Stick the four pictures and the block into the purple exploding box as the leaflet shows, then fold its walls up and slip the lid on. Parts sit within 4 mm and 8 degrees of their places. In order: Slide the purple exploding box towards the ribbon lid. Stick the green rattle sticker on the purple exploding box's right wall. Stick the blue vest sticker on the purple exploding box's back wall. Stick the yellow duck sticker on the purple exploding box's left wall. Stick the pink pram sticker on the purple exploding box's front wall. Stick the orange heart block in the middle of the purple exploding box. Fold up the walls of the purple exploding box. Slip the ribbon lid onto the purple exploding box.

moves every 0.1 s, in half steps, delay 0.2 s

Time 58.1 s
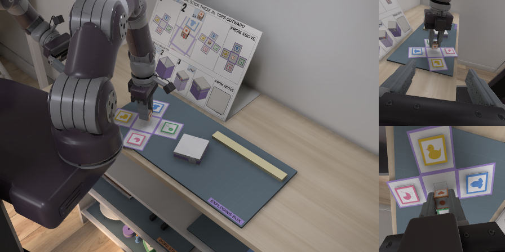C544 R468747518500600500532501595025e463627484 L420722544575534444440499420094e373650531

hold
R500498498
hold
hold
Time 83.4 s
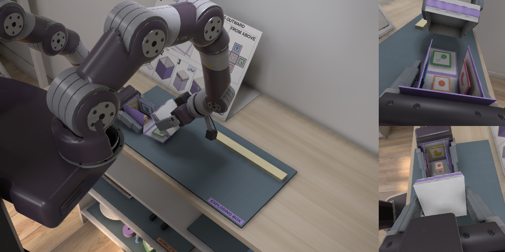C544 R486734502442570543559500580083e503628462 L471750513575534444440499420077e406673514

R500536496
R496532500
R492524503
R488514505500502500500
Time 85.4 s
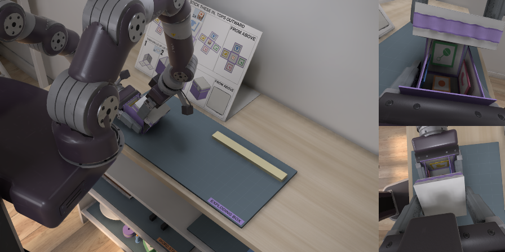C544 R472732512462589527559501580083e482616473 L471750513575534444440499420077e406673514

R479498514491500485500
R483500510493500489500
R486500505493500491500
R490502503493500489500
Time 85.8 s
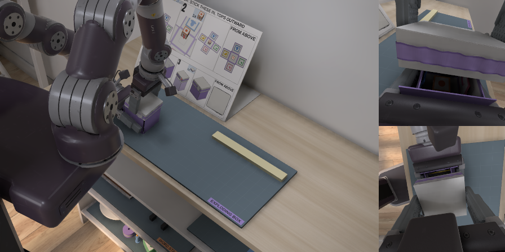C544 R466732516480597514560500580083e470613481 L471750513575534444440499420077e406673514

R492502501491500485500
R494504501488500483500
R496504500488500483500
R498504500491500487500
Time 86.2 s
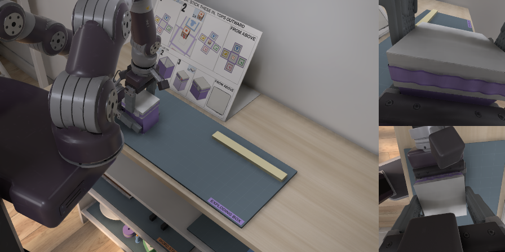C544 R464733518489599508559500580083e465613484 L471750513575534444440499420077e406673514

R500500500495502492500
hold
L500498498502500500500
R500498498500500500500
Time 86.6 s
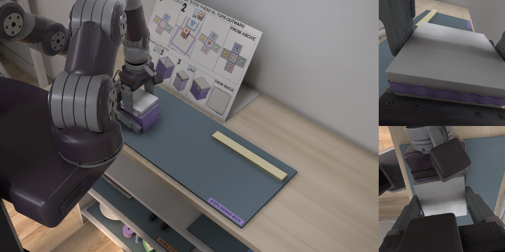C544 R463734518498600501560500580083e460614486 L471750513575534444440499420077e406673514

hold
hold
hold
L500498498500500500517
hold
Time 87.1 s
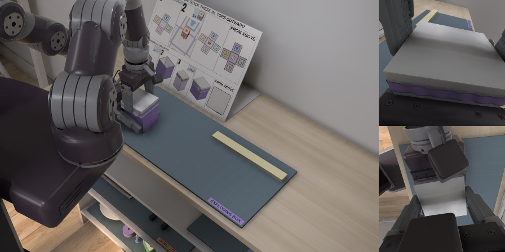C544 R463734518498600501560500580083e460614486 L471750513575534444440500420077e406673514

hold
hold
L496498498
L492498503
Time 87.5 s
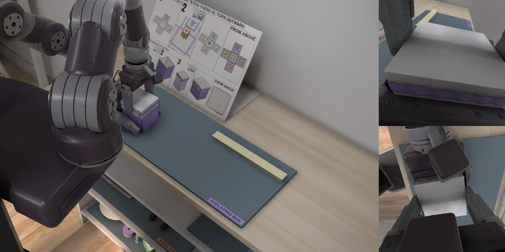C544 R463734518498600501560500580083e460614486 L471750513575534444440500420094e406673514

R500500496500500498500 L483496510
L474494519
R502502498498500498500 L460490526
R502504498498500498500 L451482535
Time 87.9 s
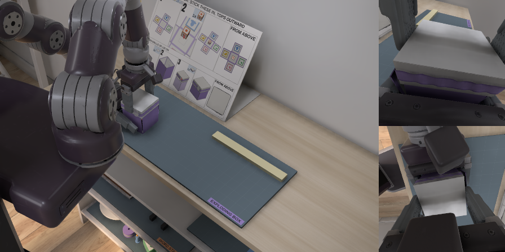C544 R464734518499600501560500580083e460614486 L468750515575534444440500420094e404673515

R502508498 L446476539
R500512496 L442470542
R500514496 L444466540
R500514498 L451464535
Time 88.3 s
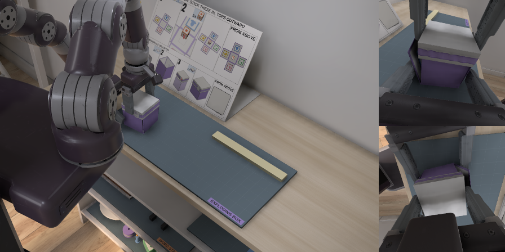C544 R464736518500600500560500580083e460616487 L456745525576534444441500419094e396669521

R502512498 L460464528
R502508498 L470466519
R502506496 L483476508
L494488503
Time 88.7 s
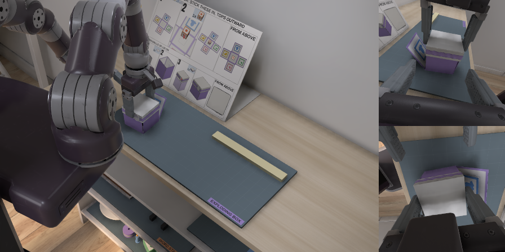C544 R464738518500600500560500580083e460618487 L447739531576534444441500419094e391664525

L500496500
hold
hold
hold
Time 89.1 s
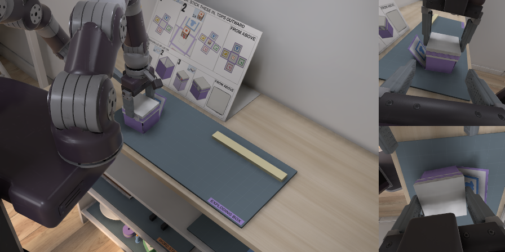C544 R464738518500600500560500580083e460618487 L446737532575534444440500420094e389661526

hold
hold
L502498498
R500506496 L504498498
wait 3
R500506496500500500514
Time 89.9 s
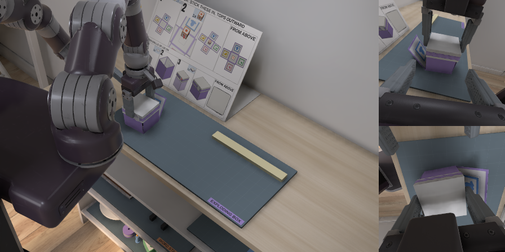C544 R464738518500600500560500580083e460618487 L446737532575534444440500420094e390662526

hold
hold
hold
R500492498
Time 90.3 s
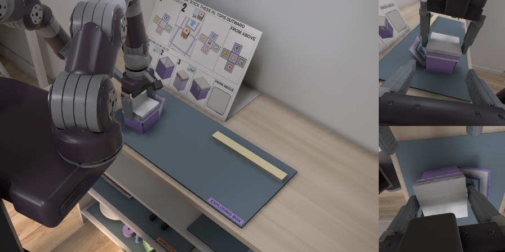C544 R464740518500600500560500580094e460619487 L446737532575534444440500420094e390662526

R500486498
R500472498
R500452498 L500498498
R500436498
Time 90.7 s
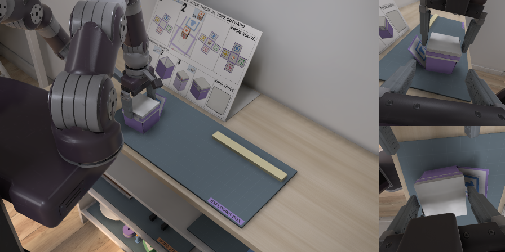C544 R464738518500600500560500580094e460618487 L446737532575534444440500420094e390661526

R500426496
R500432496
R502450498
R502472498
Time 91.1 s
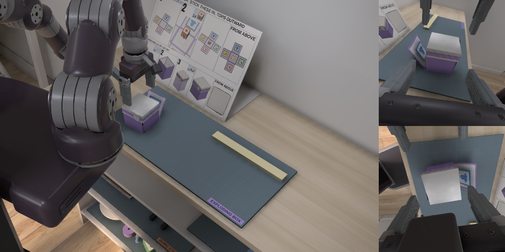C544 R464722518500600501560500580094e459604482 L446737532575534444440500420094e389661526

R500488500
R500496498
hold
hold
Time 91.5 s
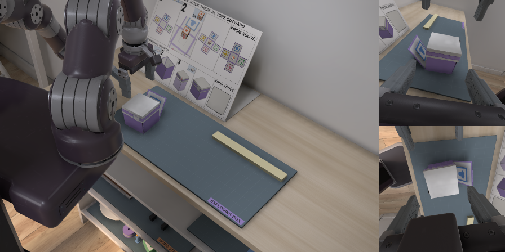C544 R464718518500600500560500580094e459602480 L446737532575534444440500420094e389661526

hold
R500516498 L504504500505504506500
R502538500 L508512501509510511500
R502556502 L516522502516518519500
R504564500 L521528506522524524500
R502558498 L523530508525524526500
